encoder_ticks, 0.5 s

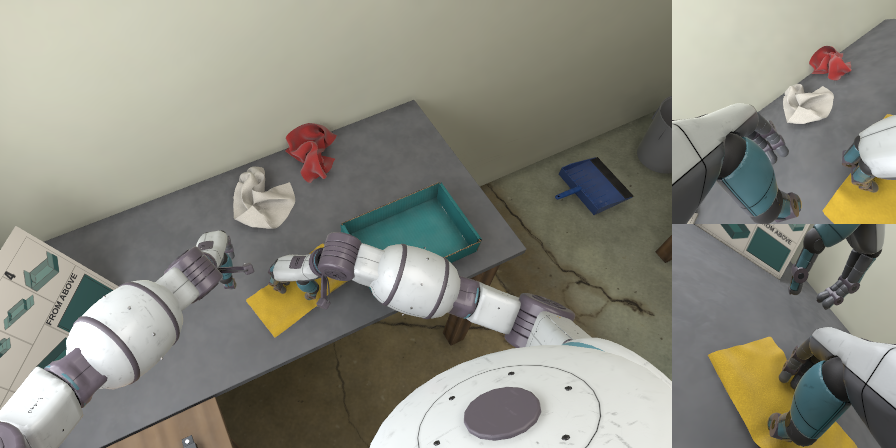R joints 47 26 -41 104 32 -68 7, 671 -22 760, 1 0 -100, 79 61 1, 48, tips 22 25 153, 30 93 154, 6 93 154. L joints 107 43 -108 102 48 -44 65, 758 101 862, -2 -8 -100, -96 29 0, 56, tips 21 -20 153, 30 -96 154, 6 -96 154. Torso joints 482. Base. Camera 112 144 2007, 46 -24 -85, -51 -86 -4
2587,2345,1580,3235,2408,1280,2129,48,22,25,153,30,93,154,6,93,154,3270,2539,814,3209,2594,1552,2789,56,21,-20,153,30,-96,154,6,-96,154,482,0,0,2048

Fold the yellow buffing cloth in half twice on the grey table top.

2620,2379,1547,3214,2569,1316,1941,55,21,19,154,30,94,154,6,95,154,3270,2539,814,3209,2594,1552,2788,56,21,-20,153,30,-96,154,6,-96,154,482,0,0,2048
